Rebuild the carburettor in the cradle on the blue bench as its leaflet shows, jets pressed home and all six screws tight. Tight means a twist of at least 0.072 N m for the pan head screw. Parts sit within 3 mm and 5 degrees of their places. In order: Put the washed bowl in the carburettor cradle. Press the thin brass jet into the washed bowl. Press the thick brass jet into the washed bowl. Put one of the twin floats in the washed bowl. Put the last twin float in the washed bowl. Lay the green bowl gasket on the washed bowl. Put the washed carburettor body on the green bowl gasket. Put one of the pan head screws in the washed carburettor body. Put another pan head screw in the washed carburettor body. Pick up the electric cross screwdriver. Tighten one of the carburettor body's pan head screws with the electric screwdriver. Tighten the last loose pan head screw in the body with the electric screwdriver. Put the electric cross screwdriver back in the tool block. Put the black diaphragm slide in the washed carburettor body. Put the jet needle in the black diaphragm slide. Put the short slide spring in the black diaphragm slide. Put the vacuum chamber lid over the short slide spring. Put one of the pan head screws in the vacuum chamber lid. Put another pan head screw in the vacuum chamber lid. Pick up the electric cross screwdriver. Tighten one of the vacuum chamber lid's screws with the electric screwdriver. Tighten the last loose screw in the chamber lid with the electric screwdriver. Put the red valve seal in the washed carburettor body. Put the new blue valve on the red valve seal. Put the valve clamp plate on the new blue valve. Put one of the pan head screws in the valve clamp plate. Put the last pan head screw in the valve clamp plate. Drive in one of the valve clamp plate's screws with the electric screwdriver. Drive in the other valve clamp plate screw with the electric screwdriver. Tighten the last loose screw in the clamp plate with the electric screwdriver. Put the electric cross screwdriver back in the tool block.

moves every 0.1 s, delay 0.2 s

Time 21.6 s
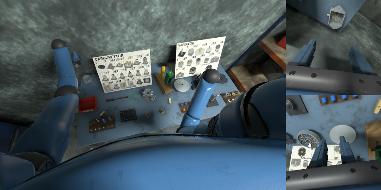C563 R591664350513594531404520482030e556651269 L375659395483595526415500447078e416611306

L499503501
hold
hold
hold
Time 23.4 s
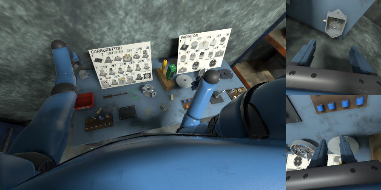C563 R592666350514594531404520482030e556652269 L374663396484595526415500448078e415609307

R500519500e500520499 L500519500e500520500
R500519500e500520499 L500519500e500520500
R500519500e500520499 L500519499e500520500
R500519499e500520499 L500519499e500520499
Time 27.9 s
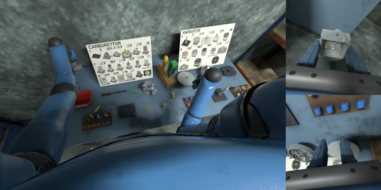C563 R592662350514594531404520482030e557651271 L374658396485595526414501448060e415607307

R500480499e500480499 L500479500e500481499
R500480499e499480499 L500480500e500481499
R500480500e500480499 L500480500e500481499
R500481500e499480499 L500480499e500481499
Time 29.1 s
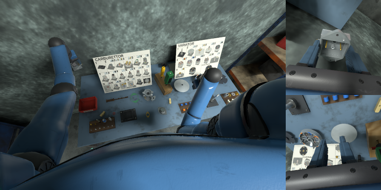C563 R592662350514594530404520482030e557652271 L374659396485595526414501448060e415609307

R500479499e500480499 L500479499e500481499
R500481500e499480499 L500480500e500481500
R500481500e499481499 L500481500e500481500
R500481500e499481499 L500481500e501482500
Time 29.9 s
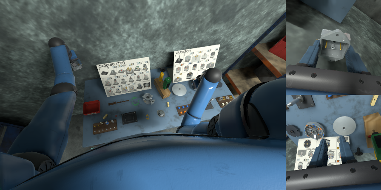C563 R592663350514594530404520482030e557651270 L374660396485595526414501448060e415608307

R501498500
hold
hold
L500499500
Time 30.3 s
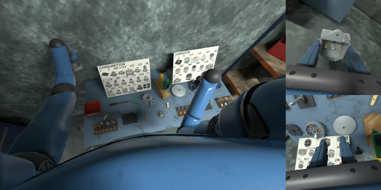C563 R592664350514594530404520482030e557651270 L374660396485595526414501448060e415608307

hold
L503497498500502501500
L506494495499505501500
L511497490497509502500
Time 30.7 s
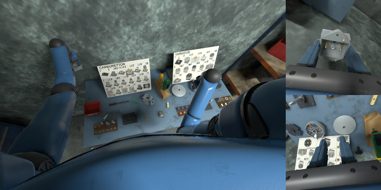C563 R592664350514594530404520482030e557651270 L374660396485595526414500449060e415608307

L515501487496512502500
L517505486495514503500
L518506486495515503500
L519508485495516502500
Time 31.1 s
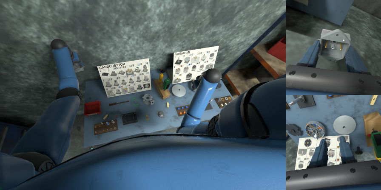C563 R592664350514594530404520482030e557651270 L379660391486596524407496463060e417613304

L519510483494517502500
L519511483494517503500
L518511484495517502500
L518510484495517502500
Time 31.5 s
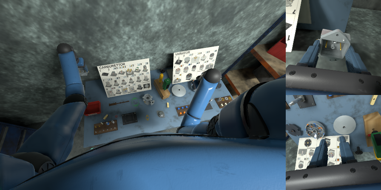C563 R592664350514594530404520482030e557651270 L389665383487597519401489491060e423622298

L518510485495517502500
L518510485495517501500
L517509485495518501500
L517510485495518501500
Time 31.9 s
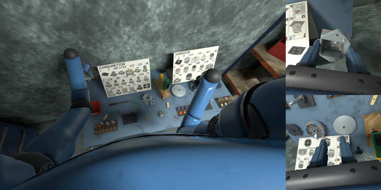C563 R592664350514594530404520482030e557651270 L397670377489598515403486519060e427628293

L517510486495517501500
L517510486495517501500
L516510486496517501500
L517510485496517500500
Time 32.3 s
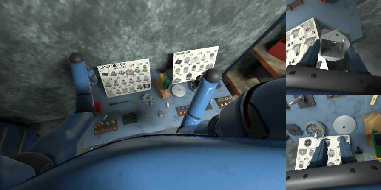C563 R592664350514594530404520482030e557651270 L403674371491599511410487543060e430632290

L517509485495518500500
L517510486495518500500
L516511486496517500500
L516510487496517499500
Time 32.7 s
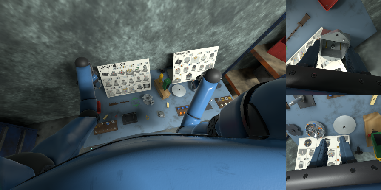C563 R592664350514594530404520482030e557651270 L411678365492600506426490566060e433636286

L516510487496517499500
L515509487496517499500
L515510486496518499500
L515509487496518499500
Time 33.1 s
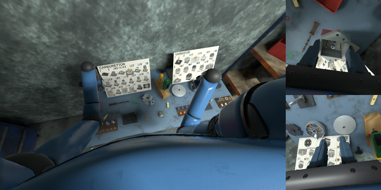C563 R592664350514594530404520482030e557651270 L419684358495600501449497586060e437640280

L515508486496517499500
L515508486496517498500
L515509486496517498500
L515508487497518498500
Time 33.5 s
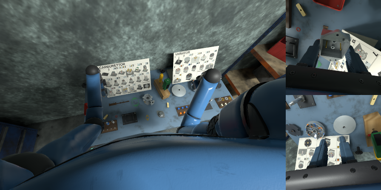C563 R592664350514594530404520482030e557651270 L425687353496600497471502596060e439641277

L515508487497518497500
L516509487496517497500
L517509487496517497500
L517509486497517497500
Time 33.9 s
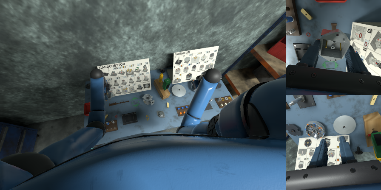C563 R592664350514594530404520482030e557651270 L433692346499600492502509600060e442644272

L516508486497517497500
L516508486497518497500
L516509486497518496500
L516509486497517496500
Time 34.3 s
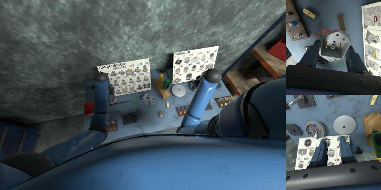C563 R592664350514594530404520482030e557651270 L439696341500599487526512596060e444645269

L517509485497517496500
L518510485498517496500
L517510485498517496500
L517511484497517495500
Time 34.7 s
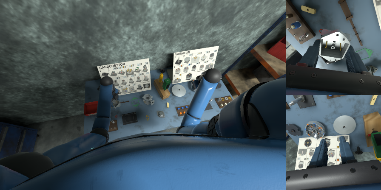C563 R592664350514594530404520482030e557651270 L447700335502598483552514584060e446647265

L518511485497517495500
L518511485498517495500
L518511484498517495500
L519511484498517494500
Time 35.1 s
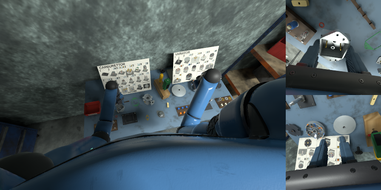C563 R592664350514594530404520482030e557651270 L455705328503598478574512567060e447648261

L520512483498517494500
L519512483498517495500
L518512485498516494500
L516512486498514494500
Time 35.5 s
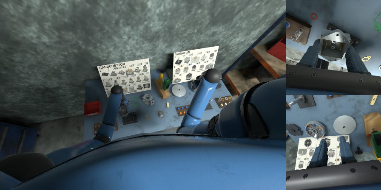C563 R592664350514594530404520482030e557651270 L465711320505596474591507541060e449649256

L514513487498512495500
L511513491499509497500
L507513495500505498500
L504510498500502499500
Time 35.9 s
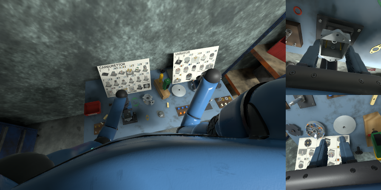C563 R592664350514594530404520482030e557651270 L470717315507595470597501525060e450650255

L501504499
L500500500
hold
hold
L501500500498501501500
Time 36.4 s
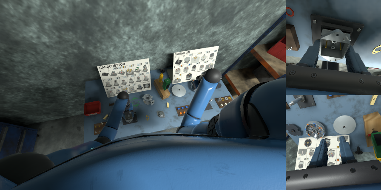C563 R592664350514594530404520482030e557651270 L472720314507595470598500521060e450650255

L502500499495501503500
L501500499494500505500
L501501500494499504500
L500502500495500503500
